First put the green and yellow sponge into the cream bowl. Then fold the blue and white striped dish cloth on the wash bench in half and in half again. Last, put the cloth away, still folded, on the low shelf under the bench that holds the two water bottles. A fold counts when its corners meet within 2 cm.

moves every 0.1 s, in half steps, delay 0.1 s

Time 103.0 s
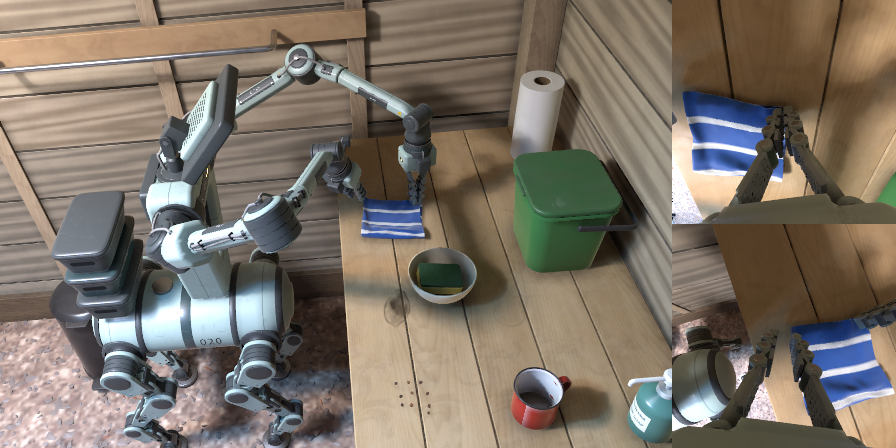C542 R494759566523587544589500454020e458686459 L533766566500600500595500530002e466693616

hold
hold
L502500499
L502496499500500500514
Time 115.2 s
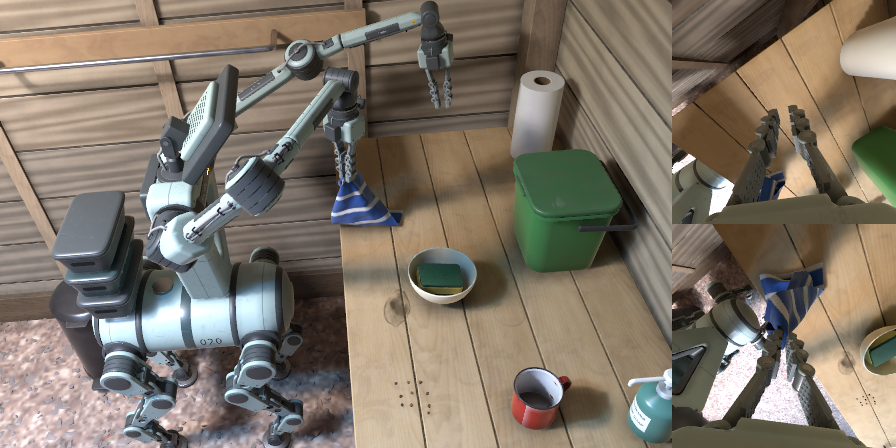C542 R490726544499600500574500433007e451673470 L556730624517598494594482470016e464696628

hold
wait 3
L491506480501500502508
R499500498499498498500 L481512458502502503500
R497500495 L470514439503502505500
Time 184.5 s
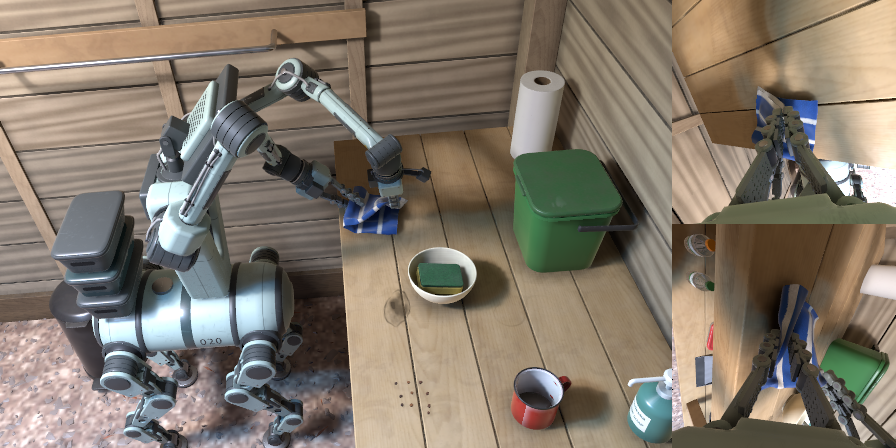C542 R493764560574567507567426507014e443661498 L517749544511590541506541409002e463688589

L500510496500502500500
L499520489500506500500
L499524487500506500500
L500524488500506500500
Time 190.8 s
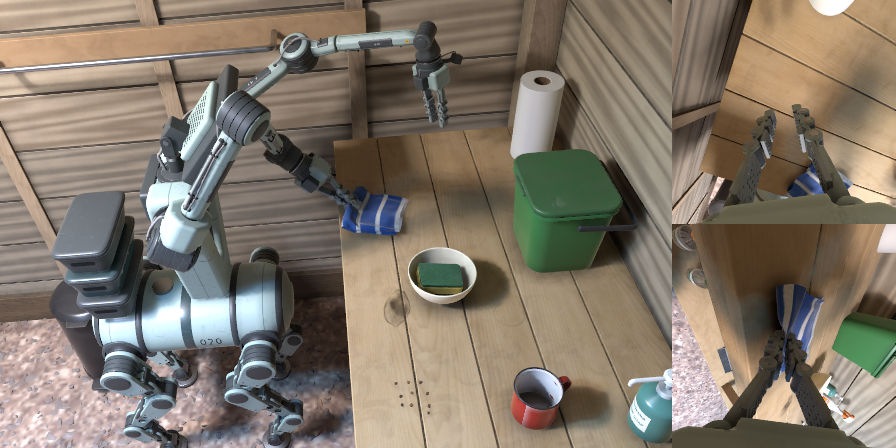C542 R492765561573567487566426488003e443662509 L553735616518598502564490424027e462694634

L510496531496494497500
L505498513
hold
hold
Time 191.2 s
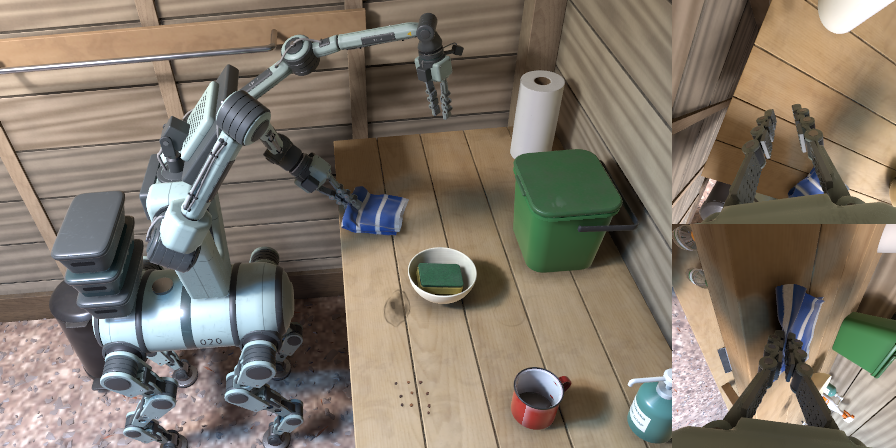C542 R492765561573567487566426488003e443662510 L554735620518598500566488426027e462696634

hold
R506486499502500508500
R514472497504500519500
R520464495504500528500
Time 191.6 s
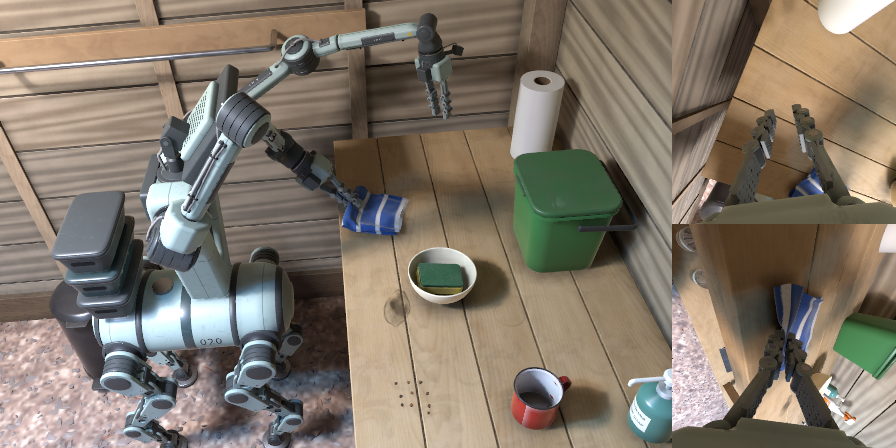C542 R493762560570571487569429488003e443662507 L554735620519598501566488426027e462695634

R525458495505500534500
R531454494506502536500
R536452494507500533500
R537452493506500531500e526524460
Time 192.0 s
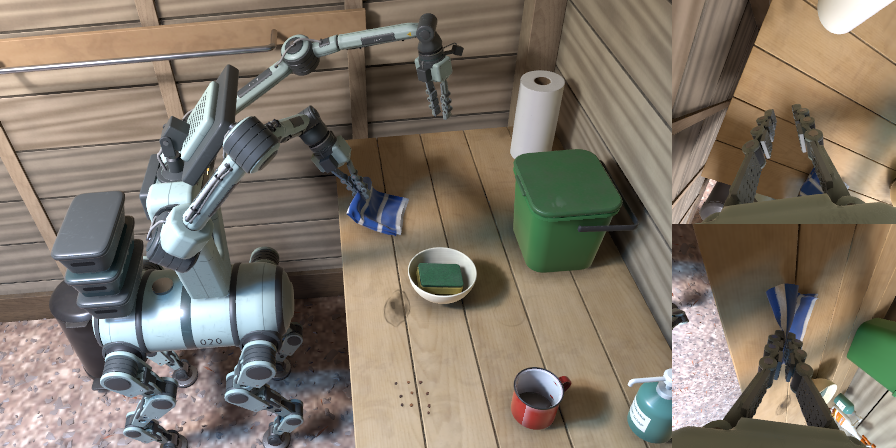C542 R500751559547588491587453484003e450667488 L554735620519598501566488426027e462695634

R537452493504500532500e526526476
R537456493504500532500e529528486
R539458492505500529500e528528496
R537458493506500527500
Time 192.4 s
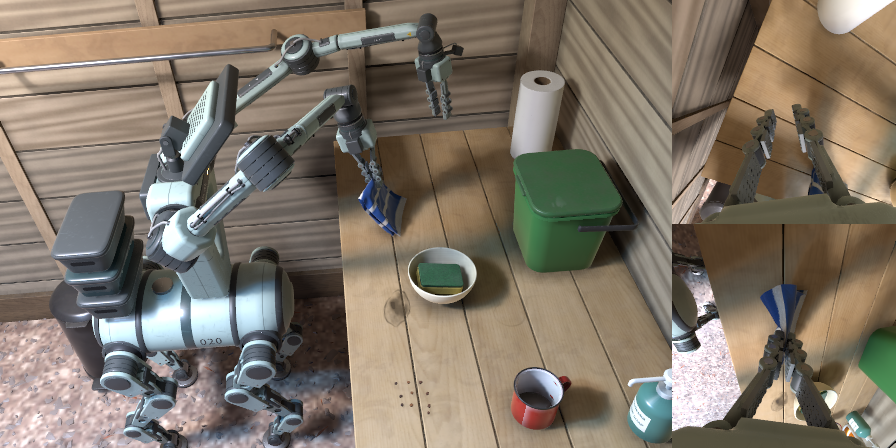C542 R508742557526596495595473483003e455672484 L555735620519598501566488426027e462695634

R536462494505500525500
R531468494503500521500
R525474495503500517500
R512486498500500509500
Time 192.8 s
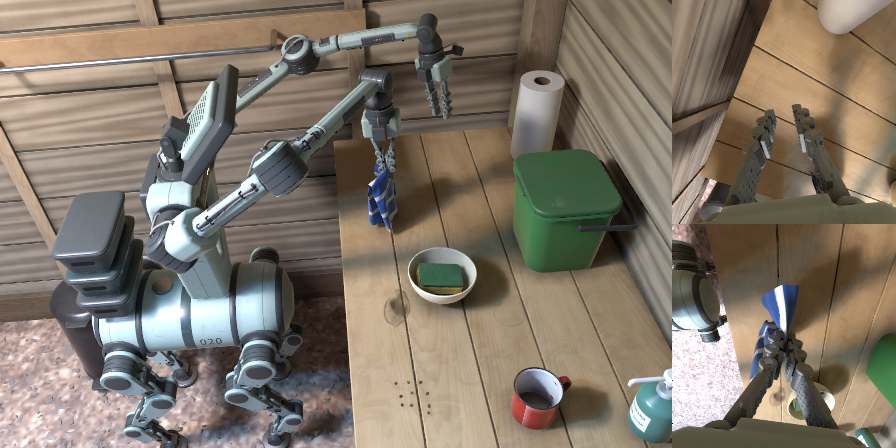C542 R516733556506600499598494482003e461678488 L554735620519598501566488426027e462695634

hold
R500500500500500500500
hold
hold
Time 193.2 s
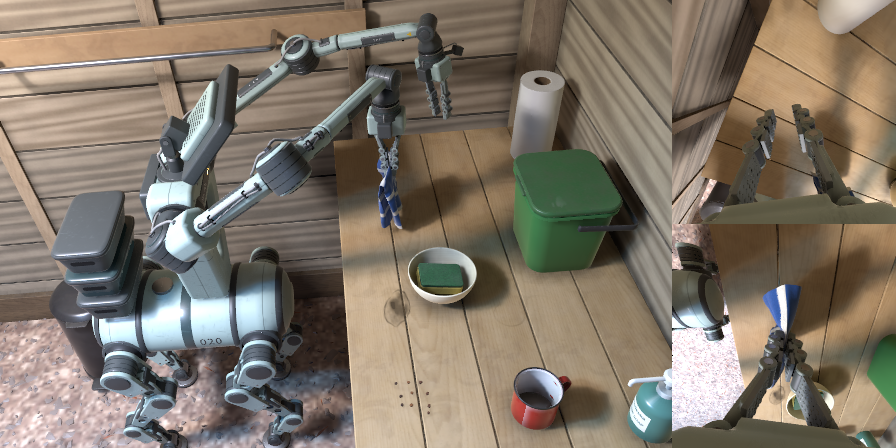C542 R516733556505600499598495482003e462679489 L554735620519598501566488426027e462695634

hold
hold
hold
hold
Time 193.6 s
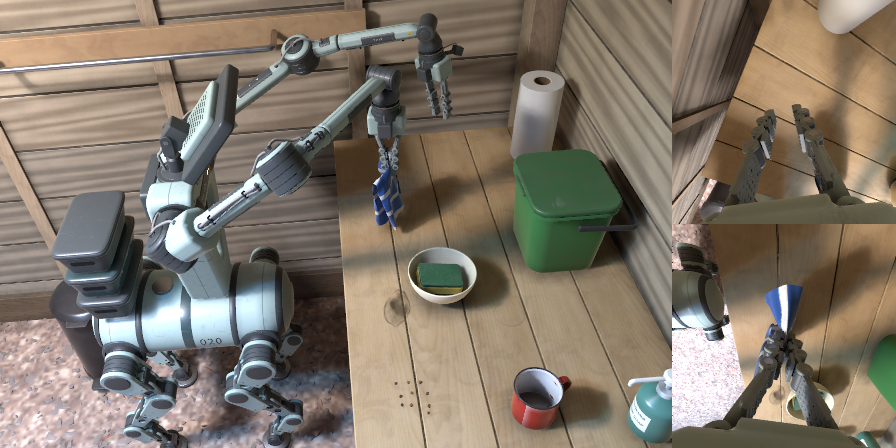C542 R516733556505600499598495482003e462679489 L554735620519598501566488426027e462695634

hold
hold
hold
hold
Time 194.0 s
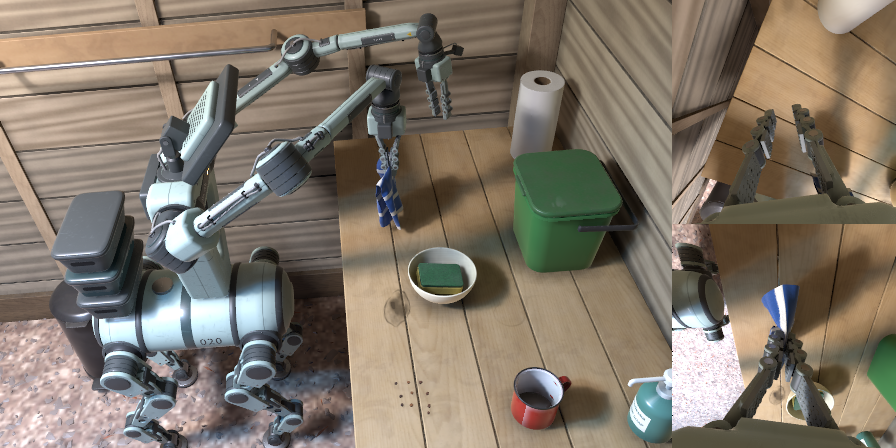C542 R516733556505600499598495482003e462679489 L554735620519598501566488426027e462695634

hold
hold
hold
hold
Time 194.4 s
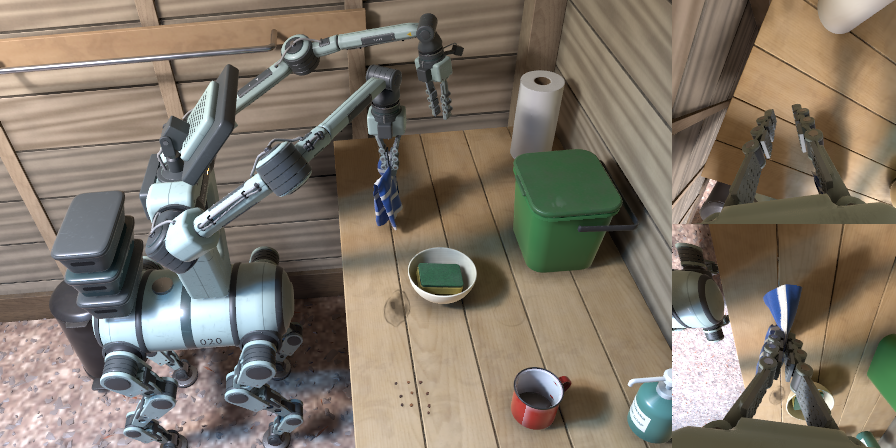C542 R516733556505600499598495482003e462679489 L554735620519598501566488426027e462695634

hold
hold
hold
hold
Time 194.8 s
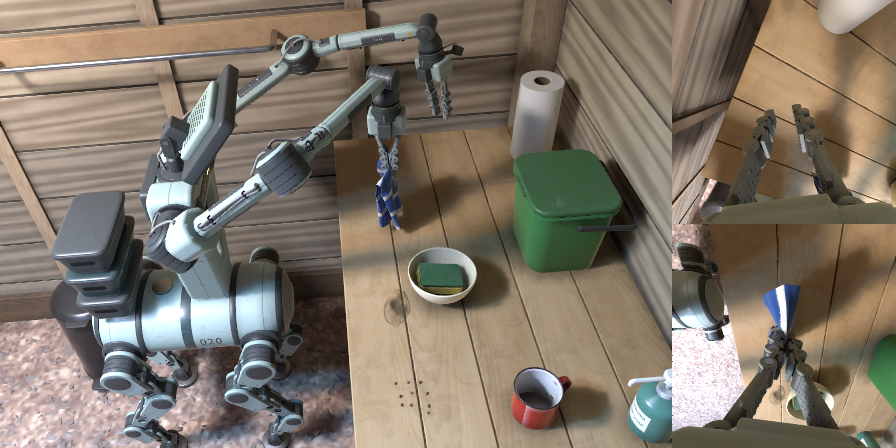C542 R516733556505600499598495482003e462679489 L554735620519598501566488426027e462695634

hold
hold
hold
hold
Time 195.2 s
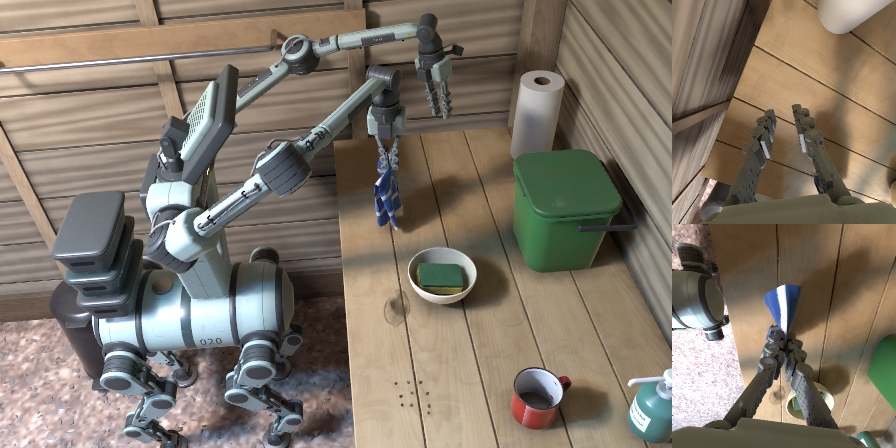C542 R516733556505600499598495482003e462679489 L554735620519598501566488426027e462695634

hold
hold
R500500500500516500500
R500500500502534499500
R500498500502548499500
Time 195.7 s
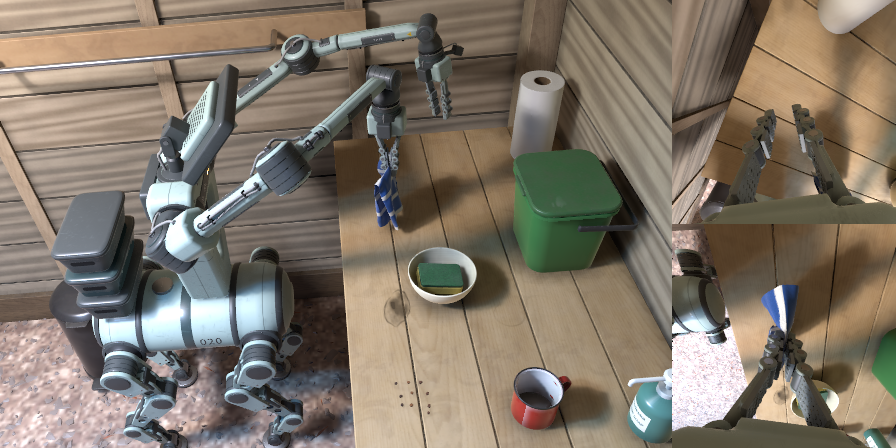C542 R516733556505600499596495473003e462678489 L554735620519598501566488426027e462695634

R500498500504562500500e487484510
R501500502504576500500
R500500500503584498500
R500500500503588498500
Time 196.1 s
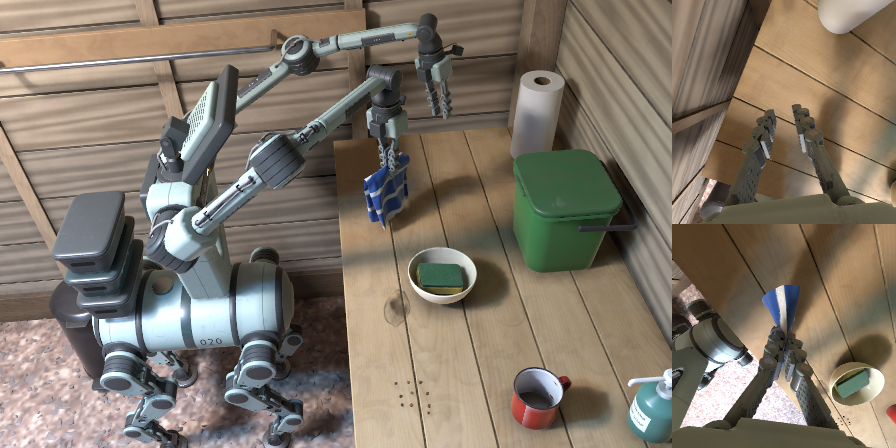C542 R516733556505600499570496429003e459676491 L554735620519598501566488426027e462695634

R500500500504588500500
R500500500504590500500e481478515
R500500500503590498500
R500498500503588498500e493492504
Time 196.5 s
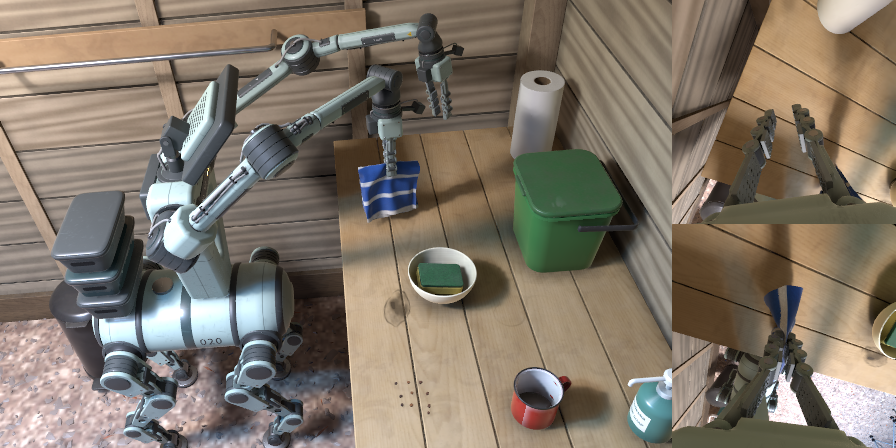C542 R516733556505600499500499400003e455670495 L554735620519598501566488426027e462695634

R500500500503588498500
R500500500504590500500e500502500
R498498501504590500500e506506494
R502500499503588498500e503502496
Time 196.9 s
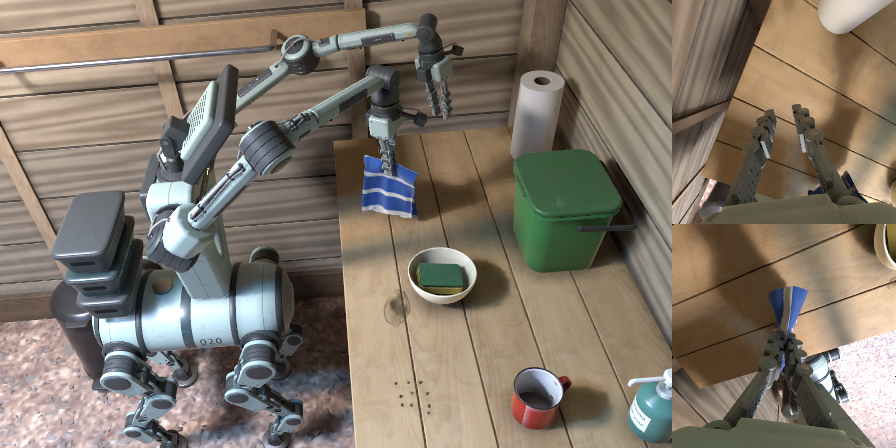C542 R516733556505600499437502423003e455671494 L554735620519598501566488426027e462695634

R502500499503588498500e500500500
R500500500504580500500e500500500
R500500500504570500500
R500500500502554499500e498500501
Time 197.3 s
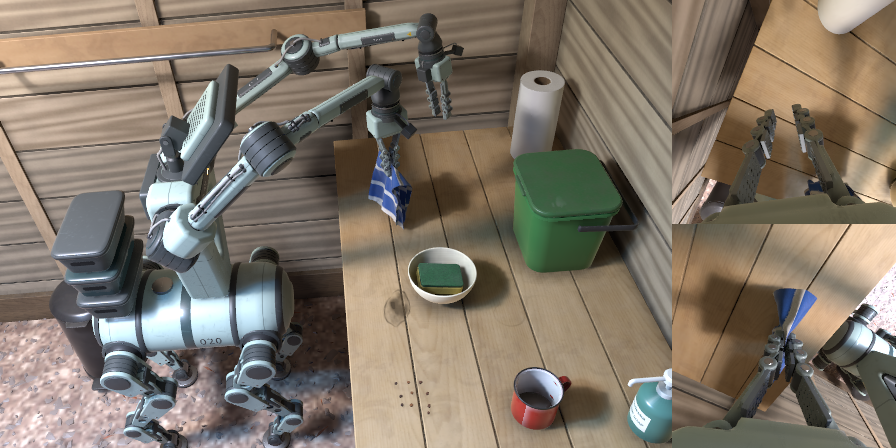C542 R516733556505600499405504468003e455671494 L554735620519598501566488426027e462695634

R498500501502538499500e506508494
R500500500500522500500
hold
hold
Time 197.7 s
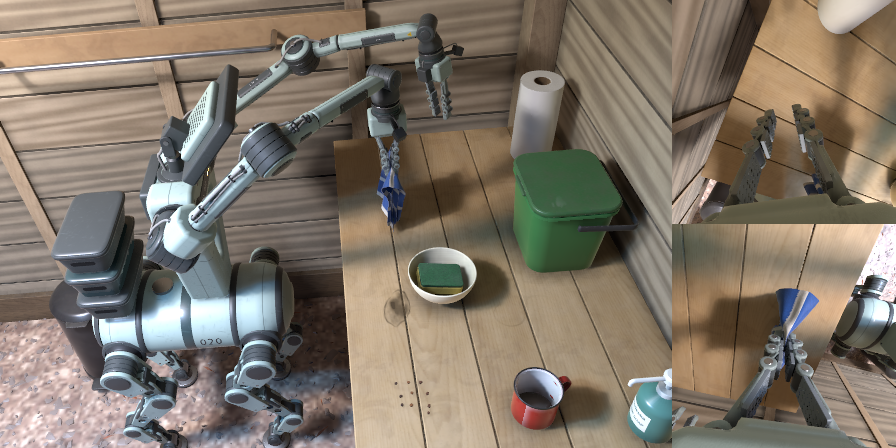C542 R516733556505600498400505492003e455671494 L554735620519598501566488426027e462695634

hold
hold
hold
hold
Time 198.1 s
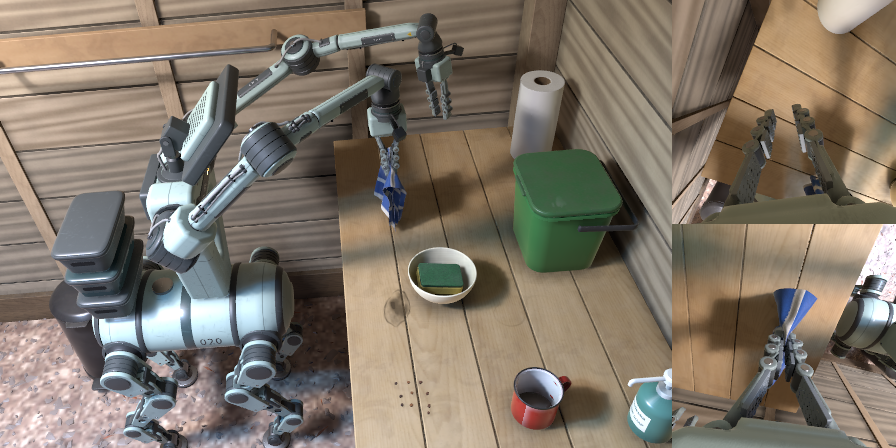C542 R516733556505600498400505492003e455671494 L554735620519598501566488426027e462695634

hold
hold
hold
hold
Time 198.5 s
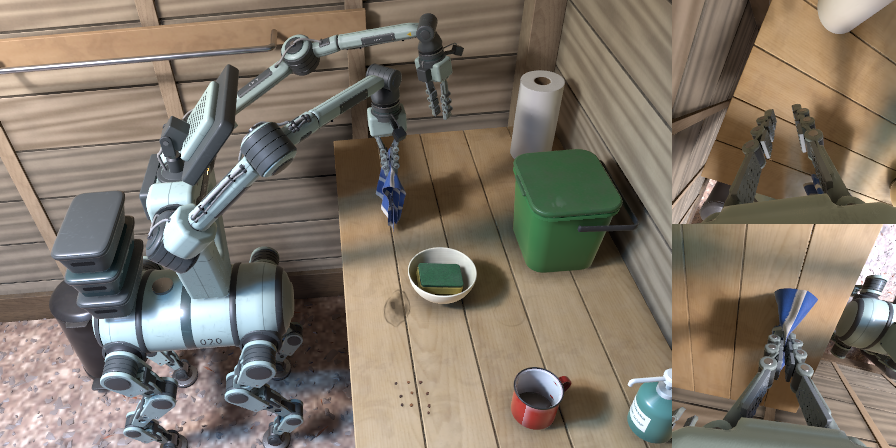C542 R516733556505600498400505492003e455671494 L554735620519598501566488426027e462695634

hold
hold
hold
hold
R524498502502500495500
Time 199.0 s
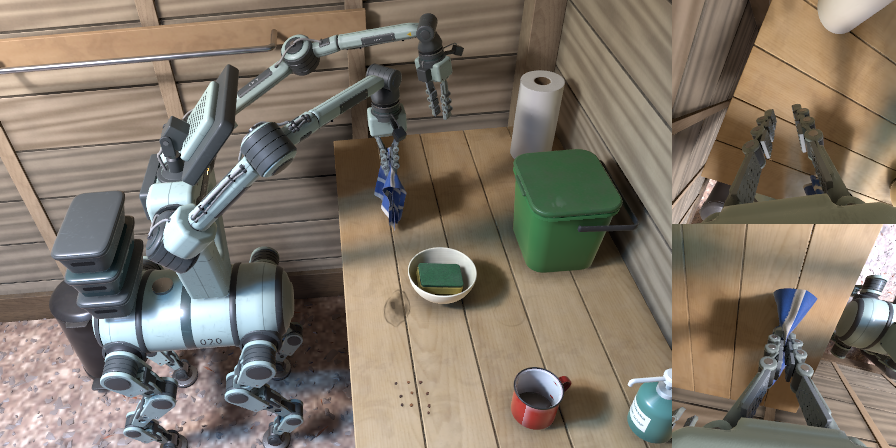C542 R516733556505600498400505492003e455671494 L554735620519598501566488426027e462695634

R550496507503502489500
R564498508503502489500
R568496507501502486500
R567496508502502483500
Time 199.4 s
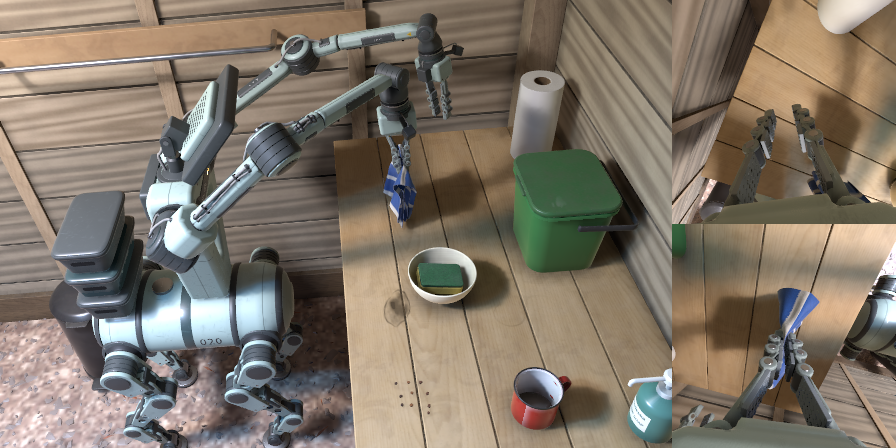C542 R525732557510599500401510493003e458674498 L554735620519598501566488426027e462695634

R557500507504500482500
R520516503502500487500
R478528498500500491500
R457530497501500493500
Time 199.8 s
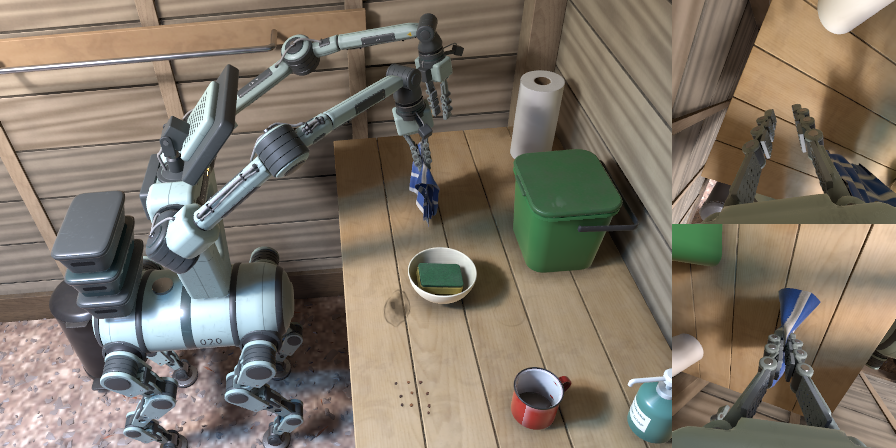C542 R536733558521598501402521494003e460676500 L555735620519598501566488426027e462695634

R454528496
R455528498502500499500
R453526499501500497500
R452524497
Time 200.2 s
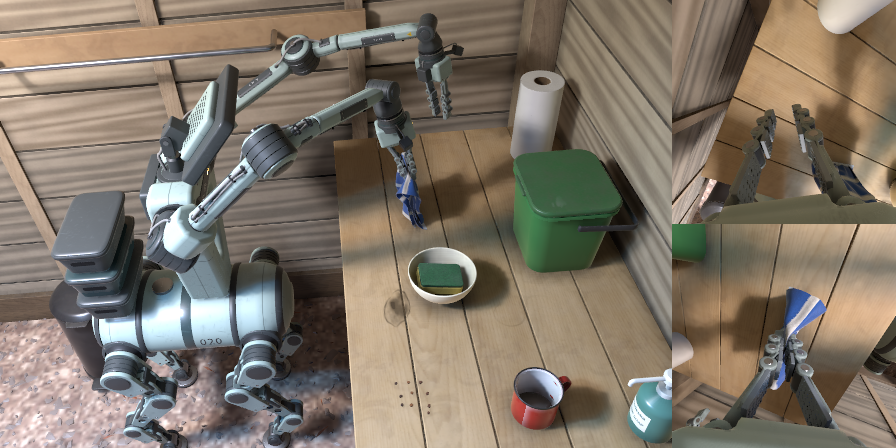C542 R525741558525597502403525494003e454670492 L555735620519598501566488426027e462695634

R452524497499502498500
R455528498501502497500
R457528497501500497500
R460528497501500497500
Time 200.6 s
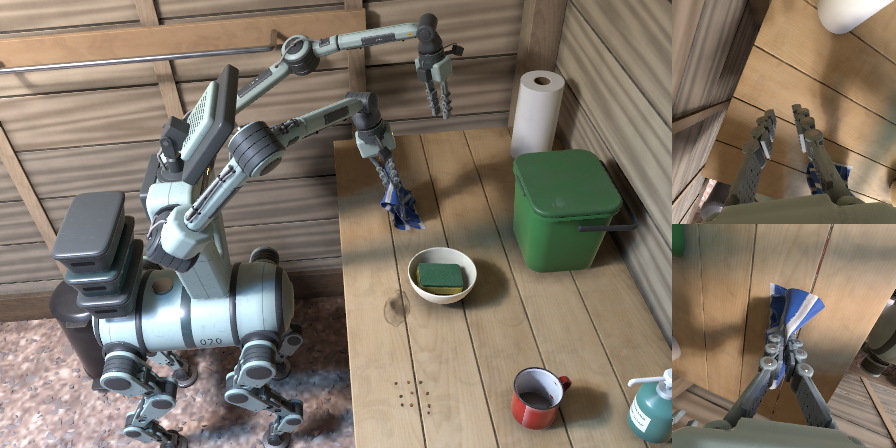C542 R514747557528596502404528494003e449666489 L554735620519598501566488426027e462695634

R461530499500500496500
R462530498
R464530497500500496500e481484506
R465528499e480484509
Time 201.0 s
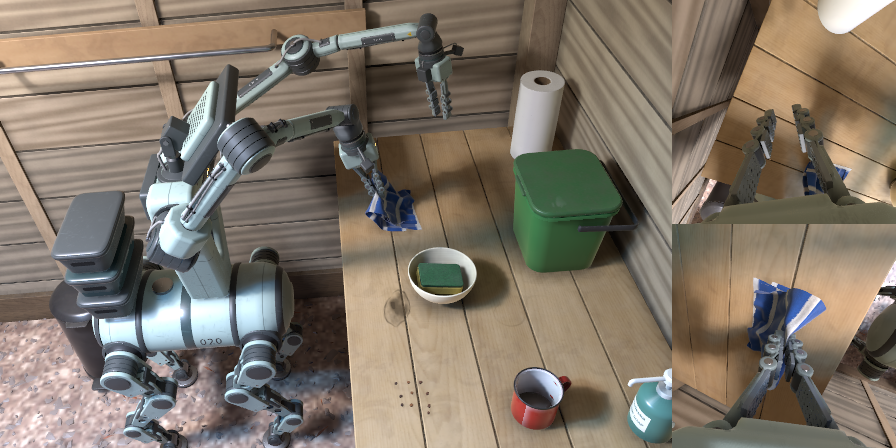C542 R506753557531595502405531494003e445663489 L554735620519598501566488426027e462695634

R467526498500500496500
R469524497500500496500
R471522498500500496500
R472520500500500496500
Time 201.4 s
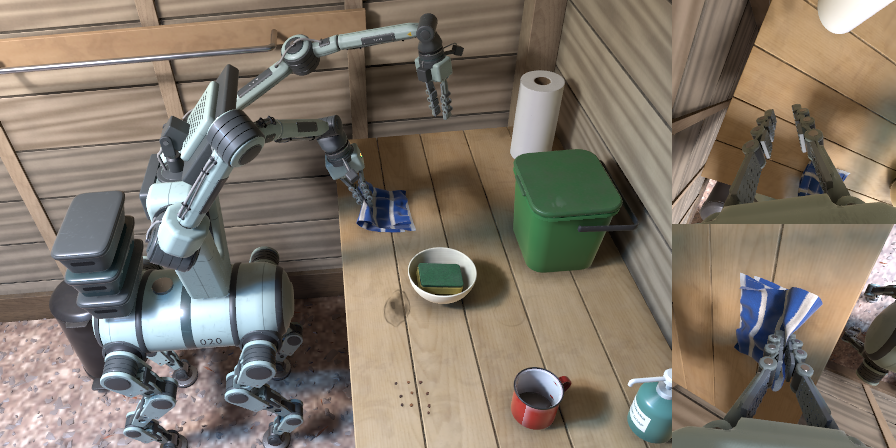C542 R499759556534594502406534494003e441660490 L554735620519598501566488426027e462695634

R475520500501500497500
R486512499
R495504498
R500500500500500500500
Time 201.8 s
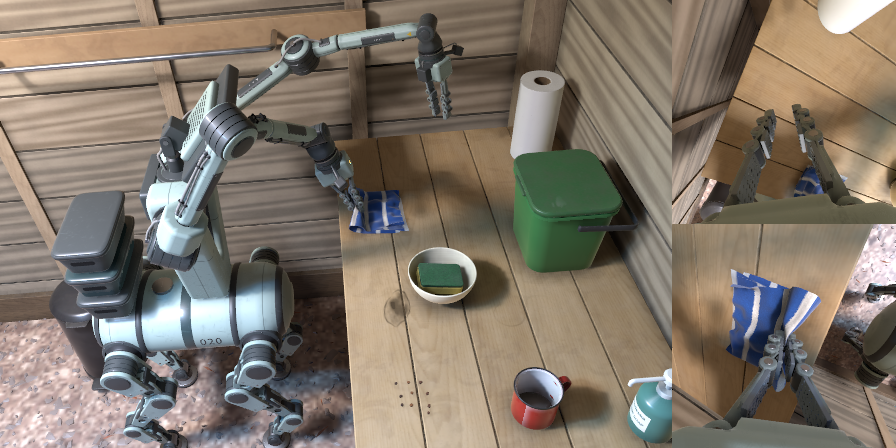C542 R494763556537593502407537494003e438658492 L554735620519598501566488426027e462695634

hold
L498500497500498500487
L488504479498492501500
L478510457497484504500e490484503
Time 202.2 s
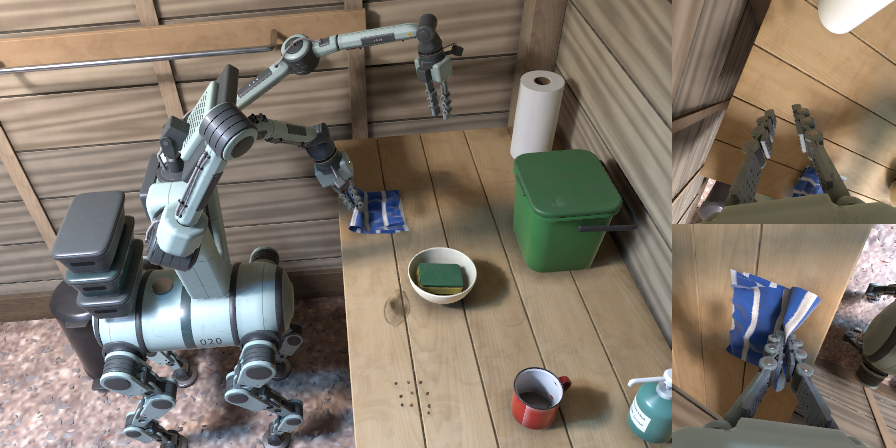C542 R494763556537593502407537494003e438658492 L554735619519598501567488427027e462695634

L468514435498478505500
L460516417497472506500
L457518412497470506500
L457518412497468506500
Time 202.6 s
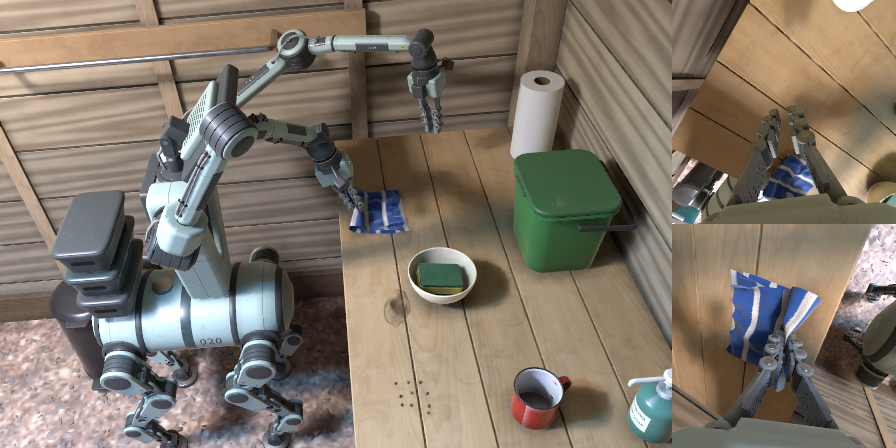C542 R494763556537593502407537494003e439658493 L545739601514599503582490443014e460691634

L456520413495468507500
L456522413495468507500
L457526414495470507500e505488468
L457528414495470507500
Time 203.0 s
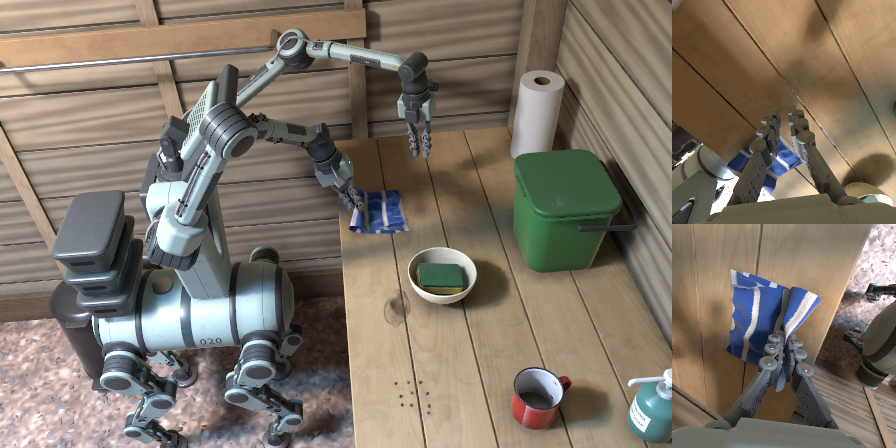C542 R494763556537593502407537494003e439658493 L535744581508600503594493465014e460688628

L457532416495472507500
L458536418497474506500
L459540420497472506500
L460540421497472506500
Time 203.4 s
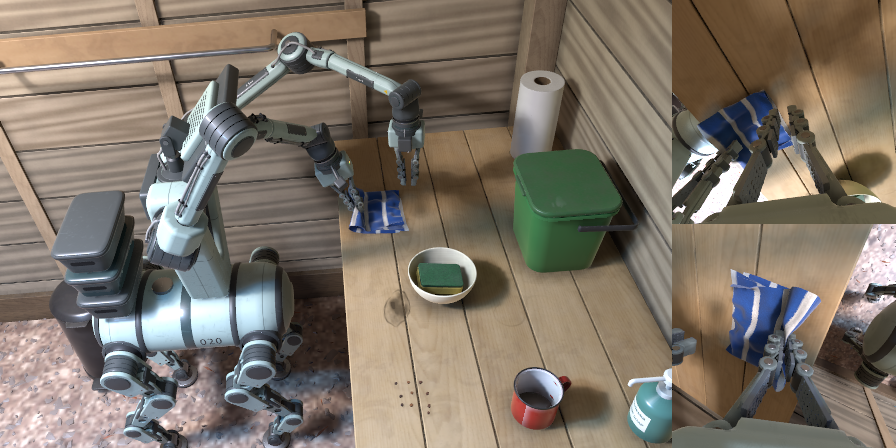C542 R494763556537593502407537494003e439658492 L527751565504600502599497484014e462688622

L466538432496478505500e506500467
L473536448496482505500
L483534470
L494534485498496501500
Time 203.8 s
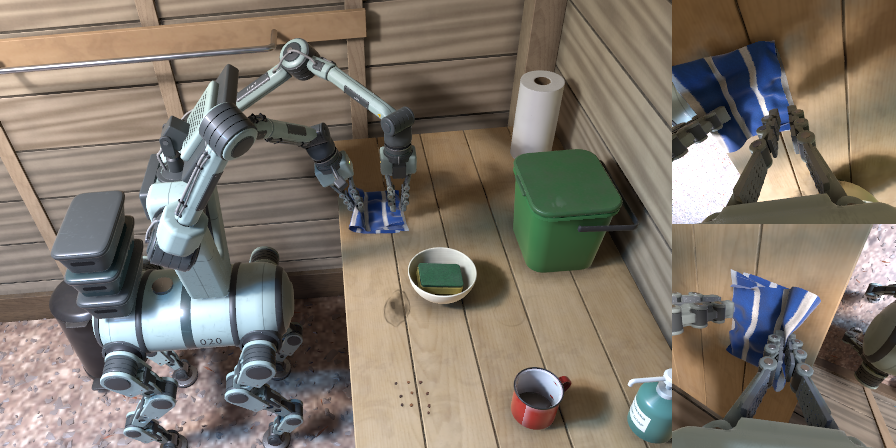C542 R494763556537593502407537494003e439658493 L520760551500600500600500500014e464689614

L498526488
L498516485
L500508484
L502504483
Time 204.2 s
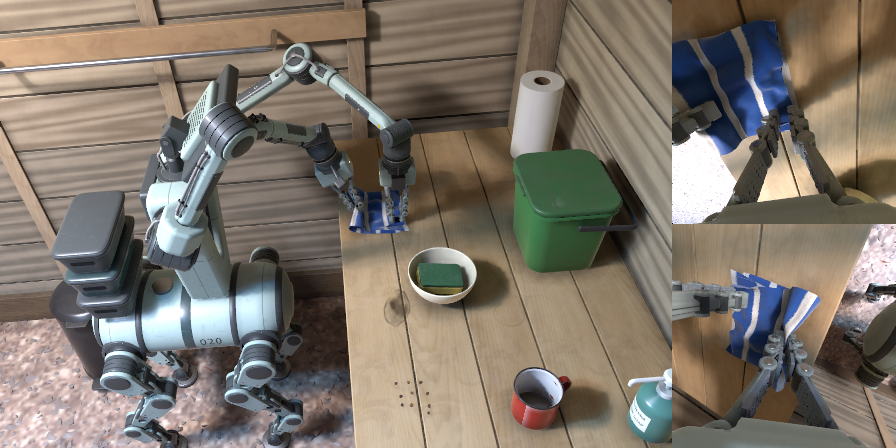C542 R494763556537593502407537494003e439658492 L519764548500600500600500501014e465690613

L502504483
L500506484
L500508488
L502508495
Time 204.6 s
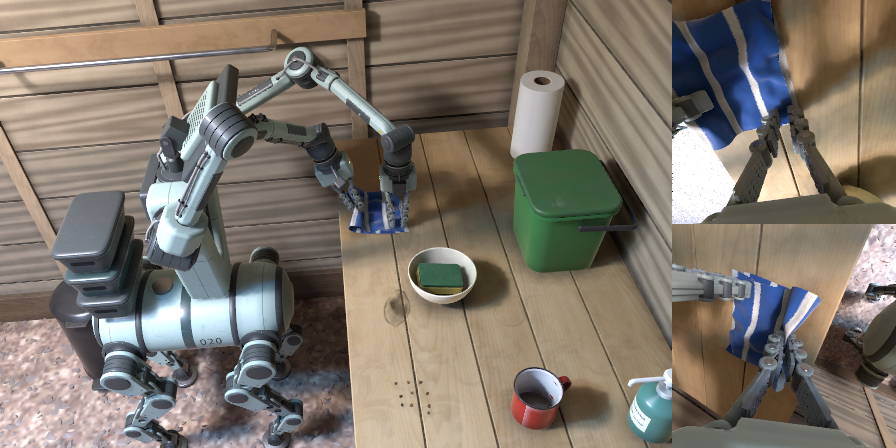C542 R494763556537593502407537494003e439658493 L519766544500600500600500501014e466692609

L501506497
hold
hold
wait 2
L501480502
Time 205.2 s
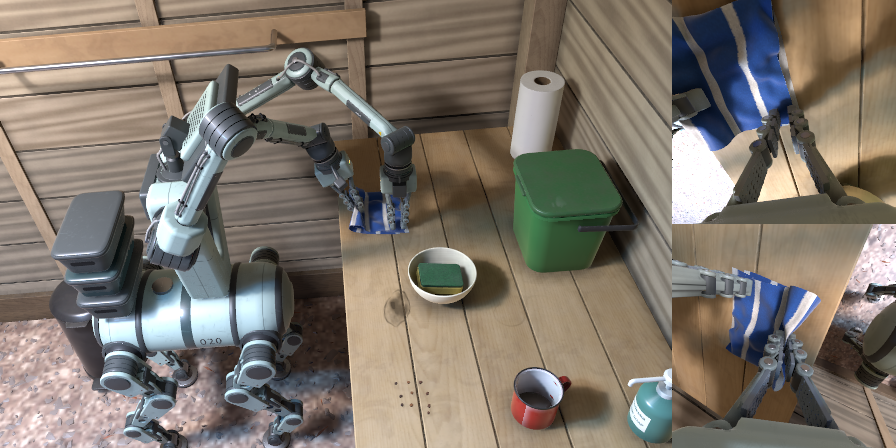C542 R494763556537593502407537494003e439658493 L520766544500600500600500501013e466692609

L505454504
L510440517501502497500
L516440532501506497500
L529448555502510495500e486480524
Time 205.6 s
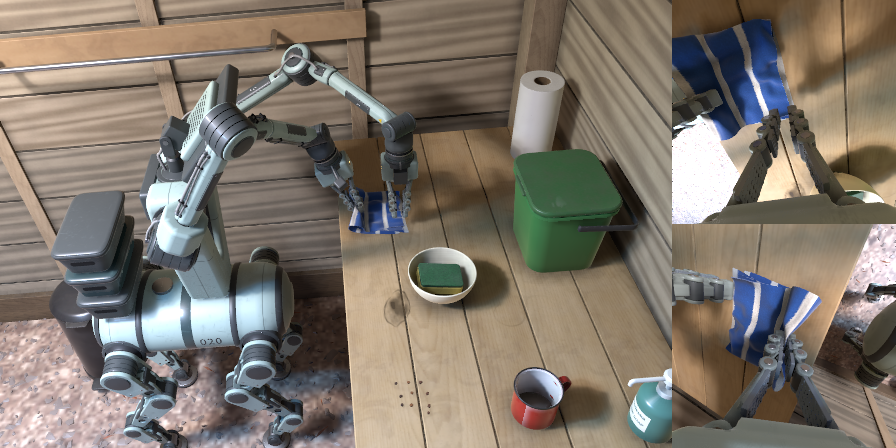C542 R494763556537593502407537494003e439658493 L521756547501600500600499500014e465689610

R500500500 L539454574502512495500
L541458580502512495500
R501498502 L542458582502512492500
R510482501500500504500 L540460583502512492500
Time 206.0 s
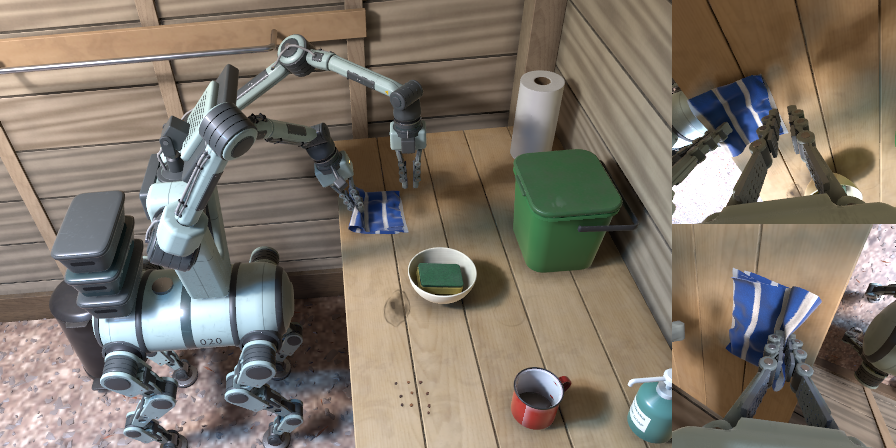C542 R494763556537593502407537494003e438658492 L530746563505600501599495491014e462687617

R521464500500500512500 L541464585502512492500
R528454500498500517500 L541470585502512492500
R531452501498500517500 L542472587503510494500e491500525
R530450504500500516500 L539474590502508495500e494502522
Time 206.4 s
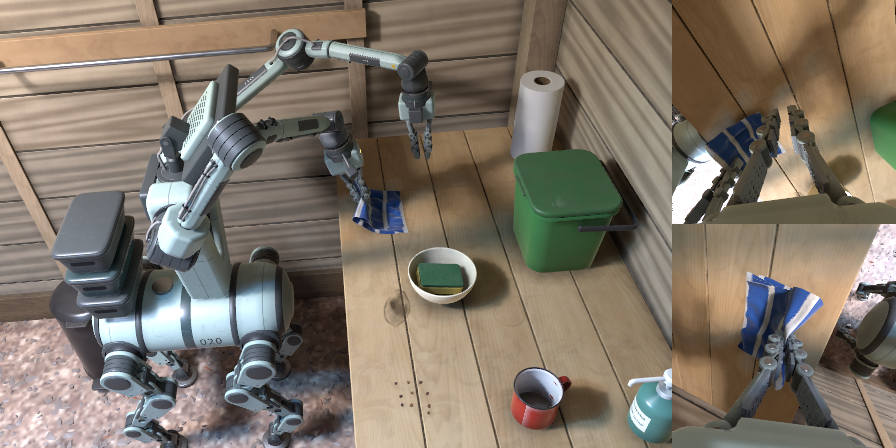C542 R500753556526597501404526494003e444662487 L540737584512599501597488481014e460687627

R531450501499500514500 L537478591502508495500
R532448500497500515500 L537484591502508495500
R531448503498500517500 L539484590502508495500
R527450503498500517500 L538484589502508495500
